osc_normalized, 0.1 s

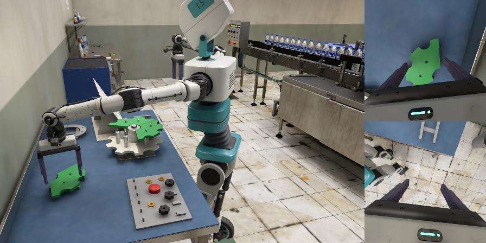R 360 -379 259, 0 0 -100, 66 -75 0, 108. L 493 604 59, 0 -1 -100, 68 73 -1, 120. Base. Camera -283 1383 699, 30 -88 -37, -94 -33 1

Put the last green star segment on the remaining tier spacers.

[0.000, 0.000, 0.000, 0.000, 0.000, 0.000, -0.69, 0.000, -0.002, -0.002, 0.000, 0.000, 0.000, -0.87, 0.000, 0.000, 0.000]
